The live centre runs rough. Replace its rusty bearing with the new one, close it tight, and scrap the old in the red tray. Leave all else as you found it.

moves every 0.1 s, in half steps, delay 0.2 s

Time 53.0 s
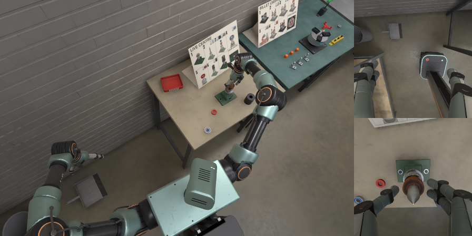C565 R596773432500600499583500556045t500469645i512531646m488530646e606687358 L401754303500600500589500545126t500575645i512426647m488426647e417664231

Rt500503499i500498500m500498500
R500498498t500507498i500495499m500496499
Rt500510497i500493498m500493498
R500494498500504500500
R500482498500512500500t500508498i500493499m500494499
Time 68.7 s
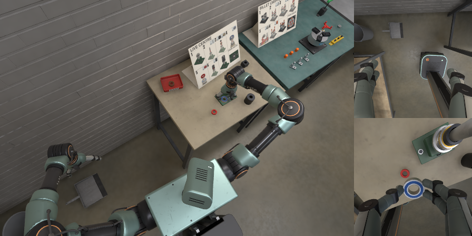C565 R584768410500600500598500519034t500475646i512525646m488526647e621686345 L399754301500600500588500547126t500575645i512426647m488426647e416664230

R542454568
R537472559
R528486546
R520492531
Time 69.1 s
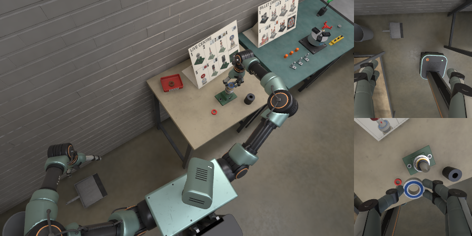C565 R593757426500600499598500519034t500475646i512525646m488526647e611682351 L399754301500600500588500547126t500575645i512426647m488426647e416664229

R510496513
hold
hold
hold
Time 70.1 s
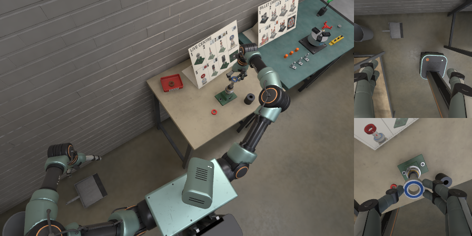C565 R596756432500600500598500519034t500475646i512525646m488526647e607683354 L399754301500600500588500547126t500575645i512426647m488426647e416664229

hold
R501516496
R500536498
R500550498
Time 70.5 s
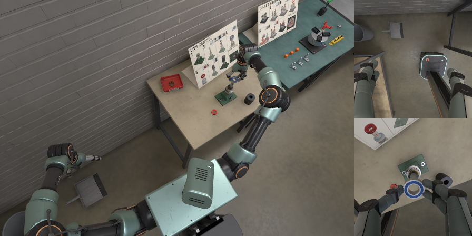C565 R596757432500600500598500519034t500475646i512525646m488526647e607683354 L399754301500600500588500547126t500575645i512426647m488426647e416664229

R500552498
R501546496
R501532496
R501520496
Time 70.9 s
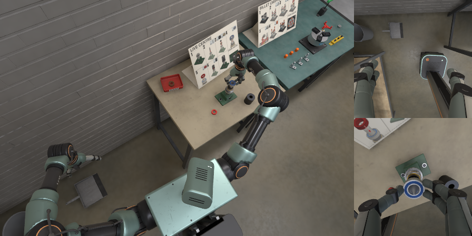C565 R596769432500600500598500519034t500475646i512525646m488526647e608687356 L399754301500600500588500547126t500575645i512426647m488426647e416664229

R501512496t500506498i500495499m500494499
R500506498t500502500i500498500m500498500
R500502498t500499500i500501500m500501500
Rt500498500i500502500m500502500
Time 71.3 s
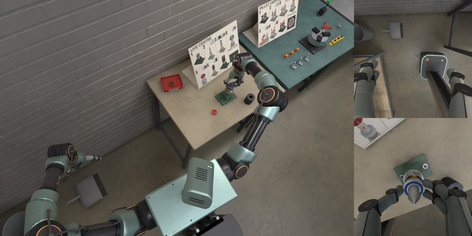C565 R596773432500600500598500519034t500474646i512525647m488526647e608688357 L399754301500600500588500547126t500575645i512426647m488426647e416664229

Rt500497500i500504500m500503500
Rt500496500i500505500m500504500
Rt500495500m500505500
Ri500503500m500503500
hold
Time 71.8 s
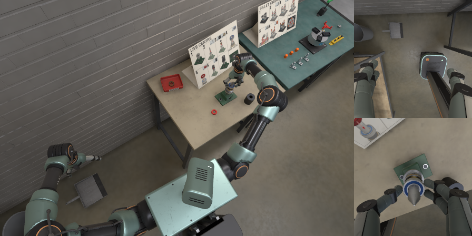C565 R596773432500600500598500519043t500470646i512530647m488530647e608688357 L399754301500600500588500547126t500575645i512426647m488426647e416664229

R501492496t500497500i500503500m500502500
R501472496500504500500
R499448496500506500500m500502500
R495428493500508500500
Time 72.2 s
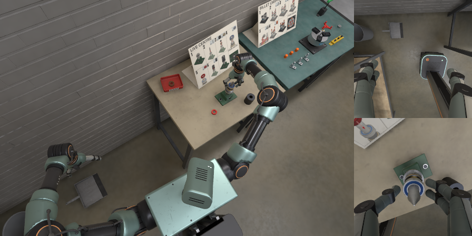C565 R596772432500600500598500519049t500466646i512532647m488532647e608688357 L399754301500600500588500547126t500575645i512426647m488426647e416664229

R490428485500508500500
R476456465500510500500
R462494447500510500500
R459538442500512500500
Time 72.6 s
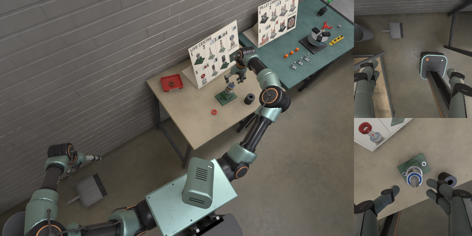C565 R594759430500600500599500512051t500465646i512534647m488534647e610682352 L399754301500600500588500547126t500575645i512426647m488426647e416664229

R461568445500514500500
R462586447500514500500
R462588449500512500500
R462586449500512500500
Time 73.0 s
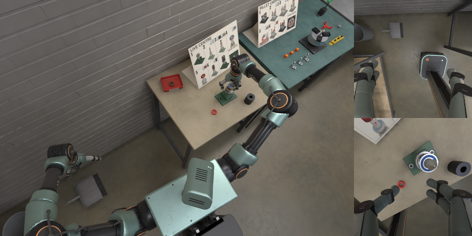C565 R585769418501600500600499503051t500465646i512534647m488534647e616685349 L399754301500600500588500547126t500575645i512426647m488426647e416664230

R464582449500512502500
R468574454500510502500
R473566460500508500500
R481546471500508500500
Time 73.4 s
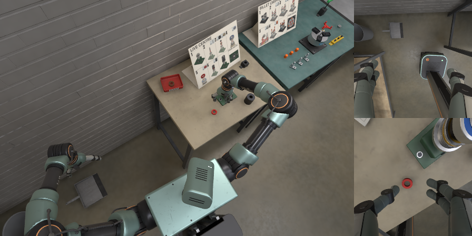C565 R577788407500600500600500494051t500465646i512534647m488534647e617690352 L399754301500600500588500547126t500575645i512426647m488426647e416664229

R488528480
R495512489
R499502494500502500500
hold
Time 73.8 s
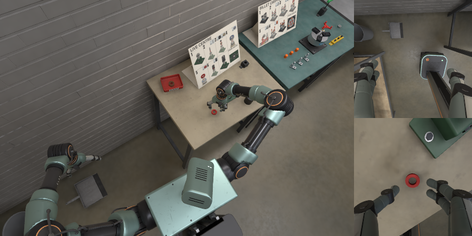C565 R573797402501600500599499489051t500465646i512534647m488534647e615691354 L399754301500600500588500547126t500575645i512426647m488426647e416664229

R500498498
R500502498
R502516500
R502530500
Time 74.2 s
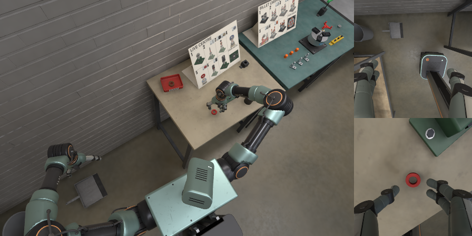C565 R573798402501600500599499488051t500465646i512534647m488534647e614690354 L399754301500600500588500547126t500575645i512426647m488426647e416664229

R500536500
R500532500502500502500
R500522498
R502512496t500505500i500495500m500495500
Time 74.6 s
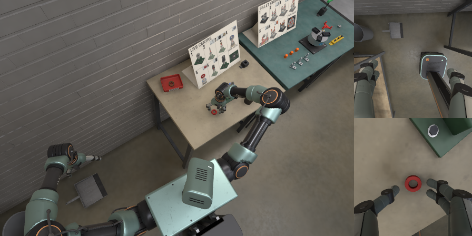C565 R573804402501600500599499489051t500465646i512534647m488534647e611692358 L399754301500600500588500547126t500575645i512426647m488426647e416664229

R502506496t500512500i500488500m500488500
R500502498t500512500i500488500m500488500
Rt500505500i500496500m500496500
Rt500505498i500497499m500496499
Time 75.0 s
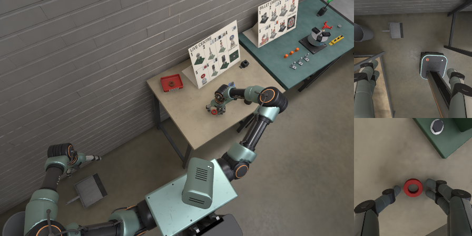C565 R574807402500600500599500489038t500473646i512527647m488528647e610693358 L399754301500600500588500547126t500575645i512426647m488426647e416664229

Rt500507497i500495498m500495498
Rt500509497i500493498m500493498
R500498498
R500488498500498500500
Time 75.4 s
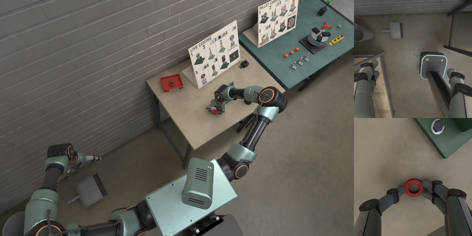C565 R573807402500600500599500489031t500477645i512524646m488525646e610693359 L399754301500600500588500547126t500575645i512426647m488426647e416664230

R502474498500496500500
R507452505500494500500
R514434514500494500500
R525420527500492500500
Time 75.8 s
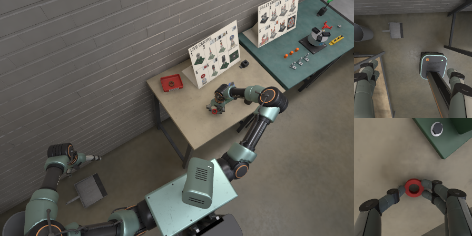C565 R574804403500600500600500490030t500477645i512523646m488524646e613692356 L399754301500600500588500547126t500575645i512426647m488426647e416664229

R532414536500492500500
R533412540500492500500
R533412540500490500500
R533412540500490500500
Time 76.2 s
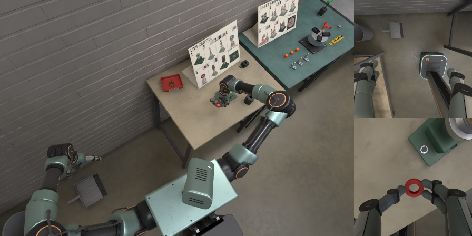C565 R579786410500600500600500496030t500477645i512523646m488524646e618689350 L399754301500600500588500547126t500575645i512426647m488426647e416664229

R533410540500490500500
R535410541500492498500
R535420541500492498500
R536440547500492500500
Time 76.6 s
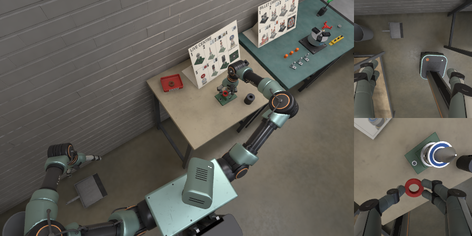C565 R586767419499600500600501504030t500477645i512523646m488524646e615684349 L399754301500600500588500547126t500575645i512426647m488426647e416664230

R538466547500494500500
R533486540500494500500
R523496527
R511498509500498498500
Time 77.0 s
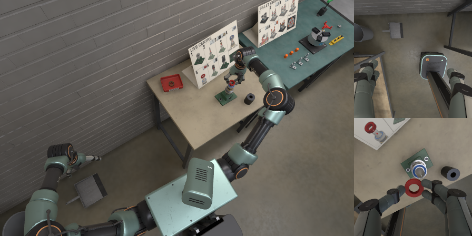C565 R594756429499600500600501509030t500477645i512523646m488524646e608683353 L399754301500600500588500547126t500575645i512426647m488426647e416664229

hold
R501496496
R500496498502500500500
R500504498
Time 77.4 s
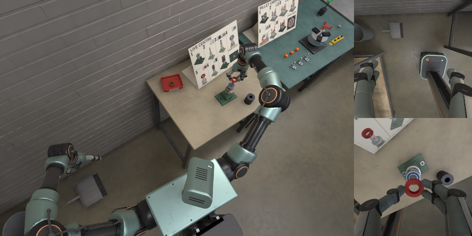C565 R596756432500600500599500511030t500477645i512523646m488524646e607683354 L399754301500600500588500547126t500575645i512426647m488426647e416664229

R498526498
R498544498
R500550498
R500546498
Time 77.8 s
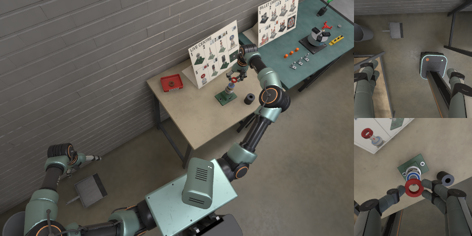C565 R596760432500600500599500511030t500477645i512523646m488524646e608685355 L399754301500600500588500547126t500575645i512426647m488426647e416664229

R501532496
R501516496t500505499i500496499m500496499
R500506498t500501500i500499500m500499500
R500502498t500499500i500501500m500501500
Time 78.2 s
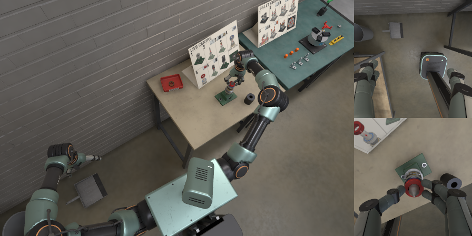C565 R596769432500600500599500511030t500477645i512523646m488524646e608687356 L399754301500600500588500547126t500575645i512426647m488426647e416664229

Rt500498500i500503500m500503500
Rt500497500i500504500m500504500
Rt500496500i500504500m500504500
R501498496t500496500
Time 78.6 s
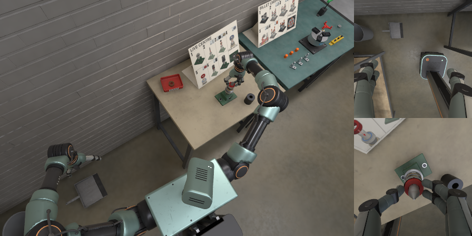C565 R596770432500600500599500511034t500475645i512525646m488526646e608688357 L399754301500600500588500547126t500575645i512426647m488426647e416664229

Rt500497500i500502500
R499490496500498500500t500495500i500504500m500504500
R498468498500492500500i500504500
R504446497500484500500t500494500i500505500m500505500
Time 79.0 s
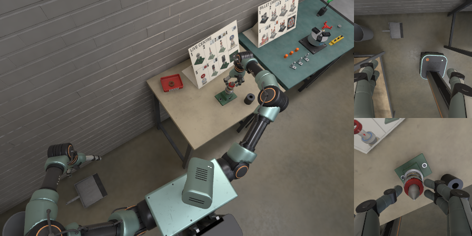C565 R596770432500600500599500511041t500471645i512529646m488529646e608688357 L399754301500600500588500547126t500575645i512426647m488426647e416664229

R517436492500478500500i500505500m500504500
R534444488500476500500t500495500i500506500m500505500
R563476484500472500500t500496500m500505500
R585514479500468500500t500495500i500505500m500505500
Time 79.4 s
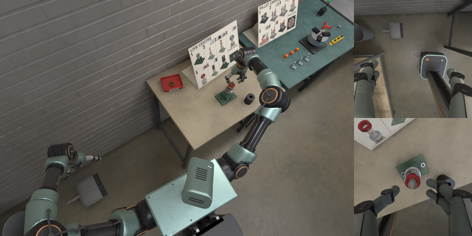C565 R598759432500600500597500523053t500464645i512534646m488534646e611685353 L399754301500600500588500547126t500575645i512426647m488426647e416664229

R585552479500466500500t500495500i500505500m500505500
R577572481500466500500t500496500
R573582483500466498500
R567578482500468498500
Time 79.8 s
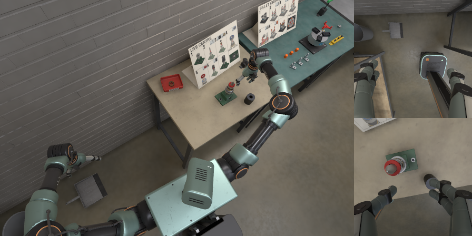C565 R613762428499600501590500543063t500460645i512540646m488539646e621692349 L399754301500600500588500547126t500575645i512426647m488426647e416664229

R559568483500472498500
R552558484500476498500
R538540489500478498500
R523526491500482500500
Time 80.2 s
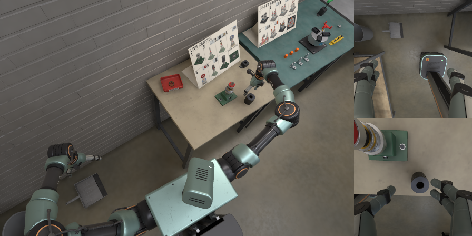C565 R629781425499600500576500565067t500457645i512541646m488541646e631708346 L399754301500600500588500547126t500575645i512426647m488426647e416664230

hold
R502500496
hold
hold
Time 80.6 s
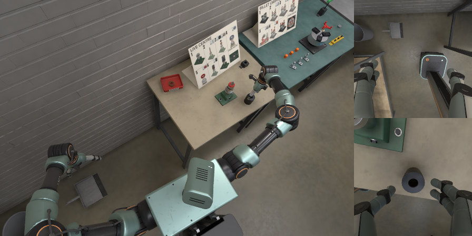C565 R634787424499600500569500572067t500457645i512542646m488541646e632710346 L399754301500600500588500547126t500575645i512426647m488426647e416664230

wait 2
R497496496
hold
R499496496
hold
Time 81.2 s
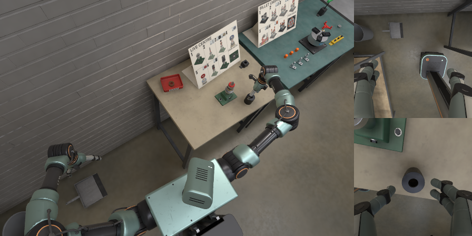C565 R633787424499600500569500572067t500457645i512542646m488541646e632710346 L399754301500600500588500547126t500575645i512426647m488426647e416664230

hold
R500516498
R500538498
R500554498
R500558498
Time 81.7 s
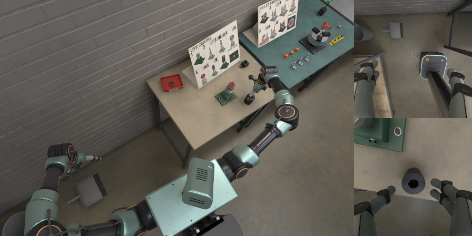C565 R634791424499600500569500572067t500457645i512542646m488541646e631710347 L399754301500600500588500547126t500575645i512426647m488426647e416664230

R501546496
R499530496t500504500i500496500m500496500
R498514498502500498500t500512500i500488500m500488500
Rt500512500i500488500m500488500
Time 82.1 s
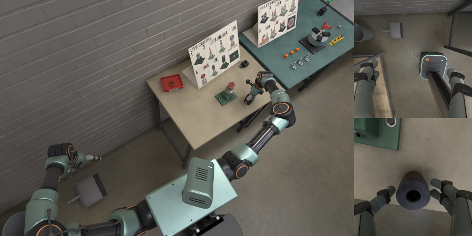C565 R634801424500600500569500572066t500458645i512541646m488541646e629711351 L399754301500600500588500547126t500575645i512426647m488426647e416664230

R500498498500500500500t500504500i500497500m500498500
Rt500509498i500494499m500494499
Rt500523493i500485496m500483496
Rt500535486i500474492m500474492
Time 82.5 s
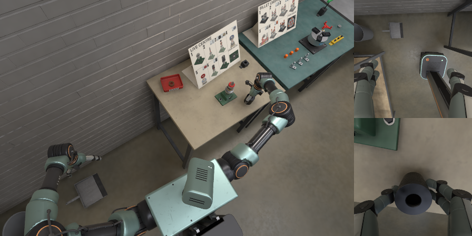C565 R634802424500600500569500572050t500466645i512532646m488533646e628711351 L399754301500600500588500547126t500575645i512426647m488426647e416664230

R501494496m500474493
R499486496500494500500t500535486i500473492m500472492
R496472498500488500500
R488448498500484500500m500471491
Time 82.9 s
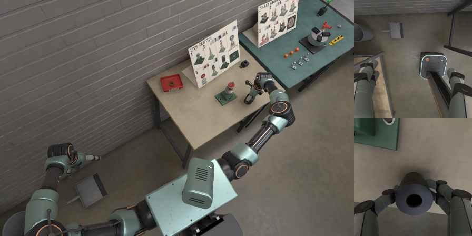C565 R634802424500600500568500573045t500469645i512531646m488532646e628711351 L399754301500600500588500547126t500575645i512426647m488426647e416664230

R478430499500482500500
R463414503500480500500
R451406506500476500500
R445404507500474500500
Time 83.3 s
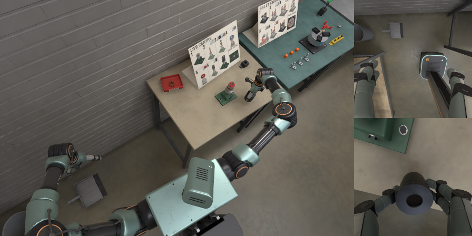C565 R631791425500600500559500581045t500469645i512531646m488532646e630710349 L399754301500600500588500547126t500575645i512426647m488426647e416664229

R444408509500472500500
R444408509500472500500
R445406507500472500500
R443408507502474500500
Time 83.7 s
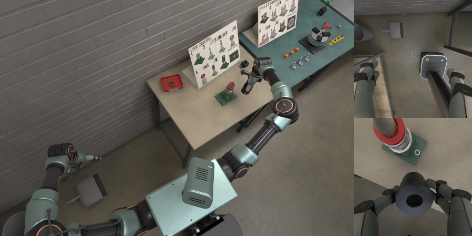C565 R617770428500600500539500592045t500469645i512531646m488532646e624696349 L399754301500600500588500547126t500575645i512426647m488426647e416664230

R442414509502476500500
R436438510500478500500
R436468510498482500500
R446484509500484500500
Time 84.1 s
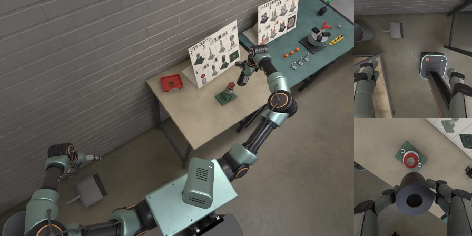C565 R605753430501600500522500598045t500469645i512531646m488532646e613685351 L399754301500600500588500547126t500575645i512426647m488426647e416664229

R463492505502486502500
R482496500
R497496496500498500500
hold
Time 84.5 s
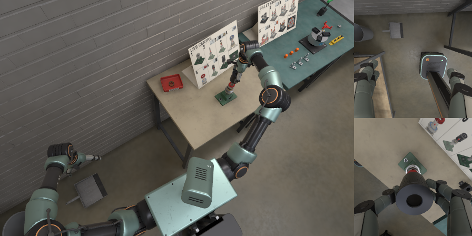C565 R596752432500600500512500599045t500469645i512531646m488532646e607682353 L399754301500600500588500547126t500575645i512426647m488426647e416664229

hold
R501514496
R501534496
R501548496
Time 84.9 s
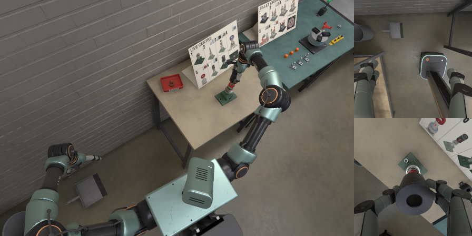C565 R596753432501600500512500599045t500469645i512531646m488532646e607682354 L399754301500600500588500547126t500575645i512426647m488426647e416664229

R501554496
R501556496
R499554496502500502500
R499546496
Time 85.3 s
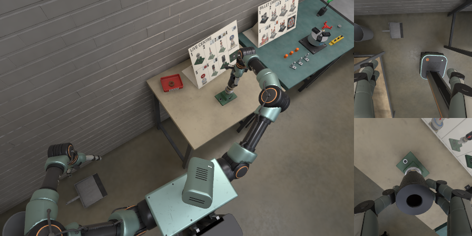C565 R596766432500600500512500599045t500469645i512531646m488532646e608686356 L399754301500600500588500547126t500575645i512426647m488426647e416664229

R499534496
R499522496
R499512496
R501502496
